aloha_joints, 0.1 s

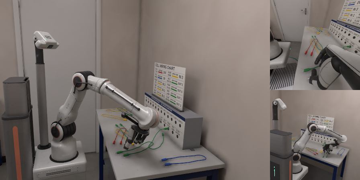R joints 49 22 92 -17 125 -149, 380 -245 48, -37 21 -91, 49 87 0, 9, tips 24 45 154, 25 88 157, 9 62 105, -14 57 94, -30 56 84. Torso joints 284. Base. Camera 37 -1193 573, 37 91 -20, 93 -37 4
[0.859, 0.384, 1.606, -0.293, 2.190, -2.602, 0.07, 0.024, 0.045, 0.154, 0.025, 0.088, 0.157, 0.009, 0.062, 0.105, -0.014, 0.057, 0.094, -0.030, 0.056, 0.084, 0.284, 0.000, 0.000, 0.000]

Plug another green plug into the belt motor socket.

[0.857, 0.382, 1.614, -0.298, 2.183, -2.600, 0.07, 0.024, 0.045, 0.154, 0.025, 0.088, 0.156, 0.009, 0.062, 0.105, -0.014, 0.057, 0.094, -0.031, 0.056, 0.084, 0.284, 0.000, 0.000, 0.000]
